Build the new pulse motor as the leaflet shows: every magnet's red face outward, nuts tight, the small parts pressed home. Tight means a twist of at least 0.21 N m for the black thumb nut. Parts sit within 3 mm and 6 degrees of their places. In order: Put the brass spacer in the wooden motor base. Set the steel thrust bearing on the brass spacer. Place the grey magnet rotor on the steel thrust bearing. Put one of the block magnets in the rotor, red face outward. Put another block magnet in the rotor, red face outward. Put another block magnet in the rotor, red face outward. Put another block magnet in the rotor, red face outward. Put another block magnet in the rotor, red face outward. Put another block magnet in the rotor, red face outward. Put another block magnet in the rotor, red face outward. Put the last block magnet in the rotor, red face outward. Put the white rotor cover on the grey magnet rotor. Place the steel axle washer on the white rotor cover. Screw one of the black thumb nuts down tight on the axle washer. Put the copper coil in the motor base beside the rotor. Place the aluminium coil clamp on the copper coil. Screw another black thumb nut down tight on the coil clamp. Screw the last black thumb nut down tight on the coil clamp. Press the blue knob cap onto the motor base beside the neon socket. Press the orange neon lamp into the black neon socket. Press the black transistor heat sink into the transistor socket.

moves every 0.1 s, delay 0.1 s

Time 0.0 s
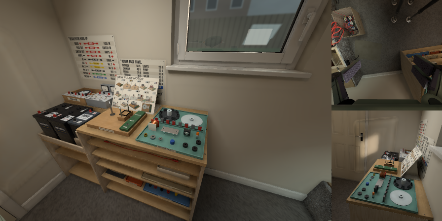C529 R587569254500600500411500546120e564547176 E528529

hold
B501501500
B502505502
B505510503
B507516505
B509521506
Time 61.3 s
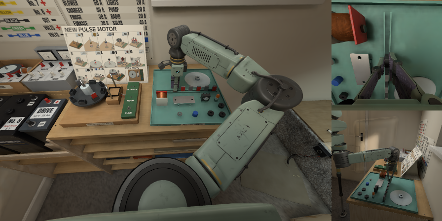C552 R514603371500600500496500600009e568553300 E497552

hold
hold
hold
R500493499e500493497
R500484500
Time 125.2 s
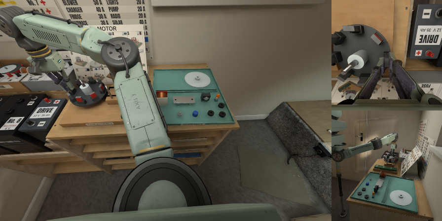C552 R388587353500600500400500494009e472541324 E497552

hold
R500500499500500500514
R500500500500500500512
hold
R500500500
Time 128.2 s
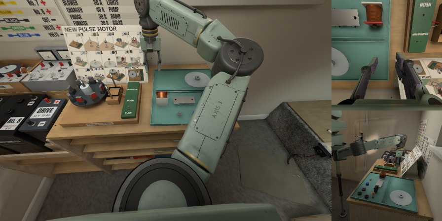C552 R488581382499600500400499497046e546539315 E497552

R556519516500501499500e519513492
R554518517e515513494
R557516517e514512494
R560513517e511509495
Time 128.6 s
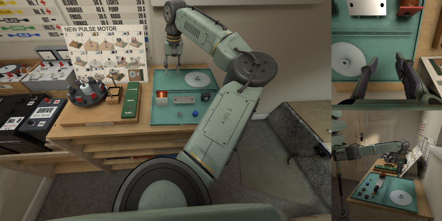C552 R512589389500600500400500497046e555545311 E497552

R558513517e507510498
R555514518e503511502
R544512514e501509503
R533508510500501499500e498506504
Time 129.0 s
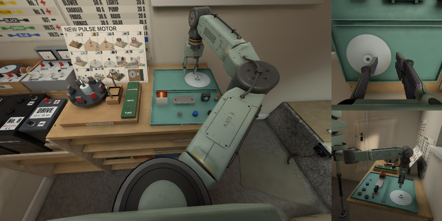C552 R538595397499600500400499498046e558550310 E497552

R521504507e497503503
R513503504
R509502502
R505501501
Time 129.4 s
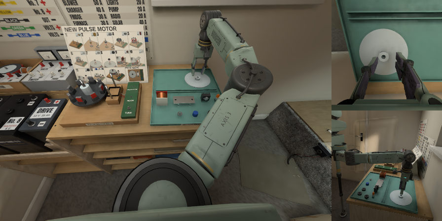C552 R549598400500600499400500498046e557552311 E497552

R502500501
hold
hold
hold
hold
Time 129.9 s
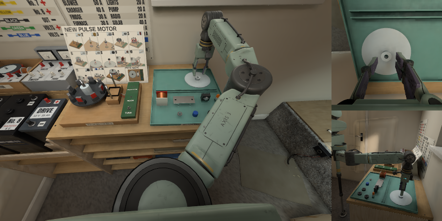C552 R551598400500600500400500498046e557552312 E497552

R501503500500499500500
R502508499500498500500
R502514499500498500500
R500517500500498500500
R499515500
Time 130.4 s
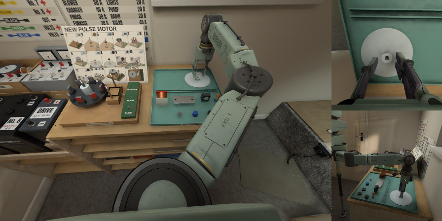C552 R551601400500600500400500496046e558554311 E497552

R500511500
R501505500
R500502500
hold
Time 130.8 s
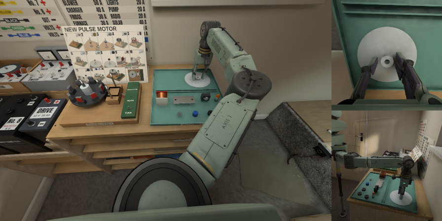C552 R551606400500600500400500495046e559557311 E497552

R500500500500500500474
hold
hold
hold
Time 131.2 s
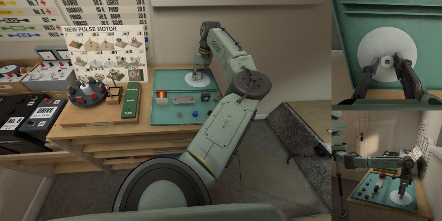C552 R551606400500600500400500495036e559557311 E497552

hold
hold
hold
hold
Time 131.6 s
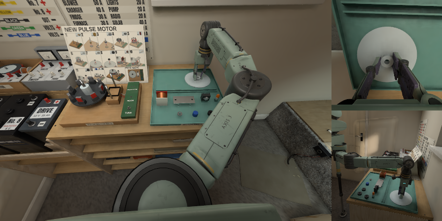C552 R551606400500600500400500495030e559557311 E497552

hold
hold
R499493500
R496485499
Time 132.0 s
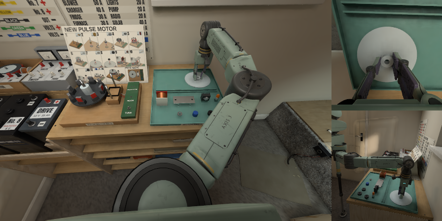C552 R551606400500600500400500495030e559557311 E497552

R486474496e497485497
R473468492e496478496
R457471487
R446480483
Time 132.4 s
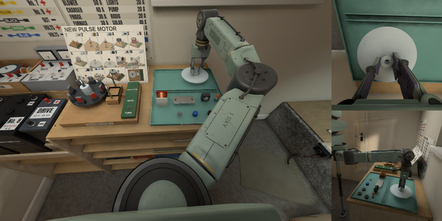C552 R543595398501600500400501495030e558550310 E497552

R440483482e496489498
R440483481e492486501
R438482480e489486502
R440483479e486488506
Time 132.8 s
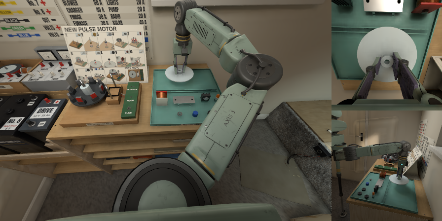C552 R517587389501600500400501495030e556545309 E497552

R441482481e483488507
R442480482e479487509
R442479482e476486509
R443480481e475486509
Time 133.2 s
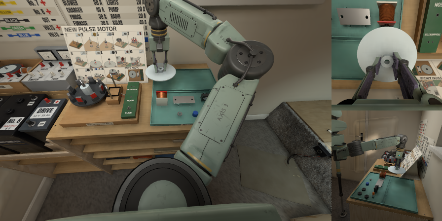C552 R491579381501600500400501495030e549539313 E497552

R444480482e472487510
R445481483e469488510
R441483483e464489511
R440487483e462491510
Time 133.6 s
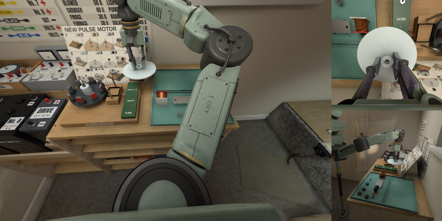C552 R466571373501600500400501495030e536533317 E497552

R439492481e461501514
R440495480e460507515
R440498480e458503511
R439500480e455499506
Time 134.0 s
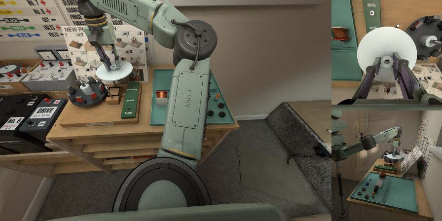C552 R440567364501600499400501495030e518532323 E497552

R439501480e454499503
R444502481e456500501
R455501484e464500499
R468500489
